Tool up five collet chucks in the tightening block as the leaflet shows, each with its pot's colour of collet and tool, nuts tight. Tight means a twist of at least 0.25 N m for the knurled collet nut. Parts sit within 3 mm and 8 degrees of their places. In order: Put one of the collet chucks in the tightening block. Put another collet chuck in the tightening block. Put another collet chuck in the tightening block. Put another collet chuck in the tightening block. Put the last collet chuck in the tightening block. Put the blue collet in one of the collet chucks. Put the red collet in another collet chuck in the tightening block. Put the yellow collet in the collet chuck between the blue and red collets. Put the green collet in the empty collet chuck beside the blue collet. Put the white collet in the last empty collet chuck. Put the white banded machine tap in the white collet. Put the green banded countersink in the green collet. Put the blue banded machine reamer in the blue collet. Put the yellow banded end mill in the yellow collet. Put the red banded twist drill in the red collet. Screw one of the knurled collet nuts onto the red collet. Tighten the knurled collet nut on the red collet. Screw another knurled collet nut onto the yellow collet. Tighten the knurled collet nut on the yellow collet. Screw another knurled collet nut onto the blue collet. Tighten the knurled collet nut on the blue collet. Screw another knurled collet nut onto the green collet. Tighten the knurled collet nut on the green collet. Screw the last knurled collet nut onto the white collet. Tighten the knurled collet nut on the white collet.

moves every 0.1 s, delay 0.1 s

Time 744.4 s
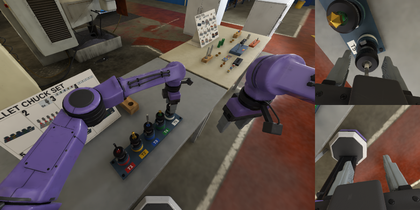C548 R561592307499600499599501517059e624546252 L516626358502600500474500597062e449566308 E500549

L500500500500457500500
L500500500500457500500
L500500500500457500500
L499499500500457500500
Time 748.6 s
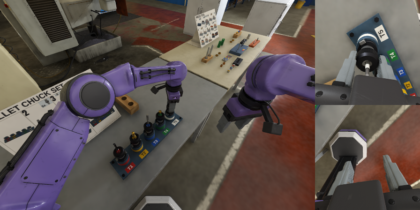C548 R561592307499600499599501517059e624546252 L517626358498600500510500400042e460547301 E500549

L500500500500500500496
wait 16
L500500500500504500500
L500500500500518500500
L500500500500534500500
L500500500500547500500
L500500500500553500500
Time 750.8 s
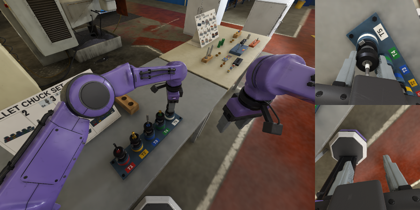C548 R561592307499600499599501517059e624546252 L517626358498600500496500400042e460548301 E500549

L500500500500555500500
L500500500500556500500
L500500500500556500500
L500500500500556500500
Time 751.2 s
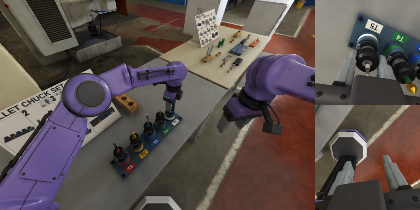C548 R561592307499600499599501517059e624546252 L517626358498600502442500418042e457550303 E500549

L500500500499556500500
L500500500499556500500
L500500500500556500500
L500500500500555500500
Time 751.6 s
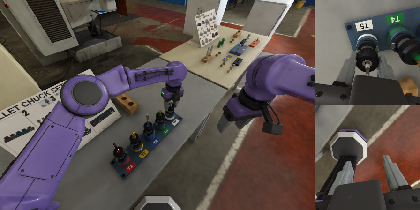C548 R561592307499600499599501517059e624546252 L517626357499600502406500465042e455552304 E500549

L500500500500555500500
L500500500500555500500
L500500500500556500500
L500500500500556500500
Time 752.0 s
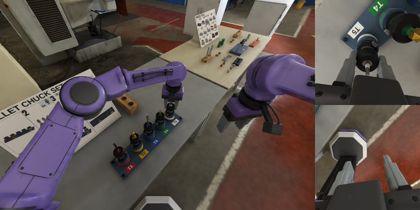C548 R561592307499600499599501517059e624546252 L516626358501600502403500524042e453555305 E500549

L500500500500556500500
L500500500500554500500
L500500500500548500500
L500500500500542500500
